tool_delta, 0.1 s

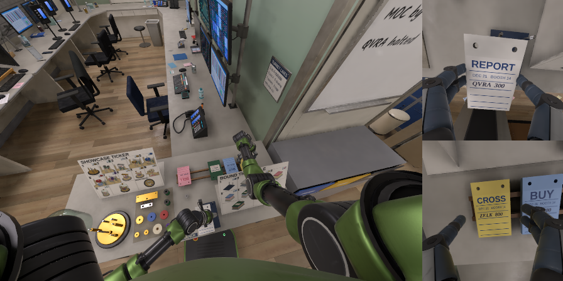R 259 905 484, 4 98 -20, -98 0 -21, 97, tips 0 -57 145, 12 57 147, -12 57 147. L -37 895 113, -3 99 12, 98 0 21, 82, tips 0 49 145, 12 -50 147, -12 -50 147. Base. Camera 989, 0 81 59, 100 0 0

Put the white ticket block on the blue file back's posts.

R500500500500500500501t500500500i500500500m500500500 L506510500500498499485t500476497i500521499m500521499 B500500500
